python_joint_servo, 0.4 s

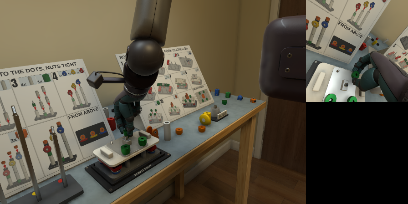R joints -4 59 16 115 45 -39 -24, 495 104 77, 0 1 -100, 97 -24 -1, 13, tips 11 32 124, 23 59 124, 6 61 125, -10 43 56, -22 42 51. Torso joints 877. Base. Camera 54 396 329, 71 -63 -31, -68 -73 -6
arm.servo_j([-0.078, 1.031, 0.284, 2.010, 0.790, -0.688, -0.417])
arm.gripper.move(0.013)
arm.move_thumb(0.011, 0.032, 0.124)
arm.move_index(0.023, 0.059, 0.124)
arm.move_middle(0.006, 0.061, 0.125)
arm.move_ring(-0.010, 0.043, 0.056)
arm.move_little(-0.022, 0.042, 0.051)
torso.move(0.877)
base.move(0.000, 0.000, 0.000)

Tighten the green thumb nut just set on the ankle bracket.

arm.servo_j([-0.169, 1.127, 0.402, 1.701, 1.784, -1.047, -0.400])
arm.gripper.move(0.000)
arm.move_thumb(0.015, 0.046, 0.120)
arm.move_index(0.022, 0.056, 0.123)
arm.move_middle(0.006, 0.055, 0.122)
arm.move_little(-0.021, 0.041, 0.051)
